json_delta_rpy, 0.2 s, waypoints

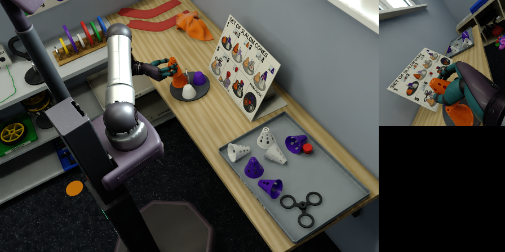R 465 327 172, 98 -15 -16, -15 -99 0, 40, tips 14 15 125, 24 67 126, 6 73 125, -10 41 61, -21 40 55. Base. Camera -191 -992 1434, 29 58 -76, 79 -60 -16

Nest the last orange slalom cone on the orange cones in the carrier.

{"arm": {"position": {"x": 17.1, "y": 16.6, "z": -4.9}, "rotation": {"roll": -0.3, "pitch": -2.4, "yaw": -3.2}, "grip": 0.26, "thumb": {"thumb_x": 0.9, "thumb_y": 5.8, "thumb_z": -0.3}, "index": {"index_x": -1.0, "index_y": -2.6, "index_z": -0.8}, "middle": {"middle_x": -0.1, "middle_y": -2.3, "middle_z": -0.6}, "ring": {"ring_x": -0.1, "ring_y": 0.0, "ring_z": 0.0}, "little": {"little_x": -0.1, "little_y": -0.5, "little_z": 0.2}}}
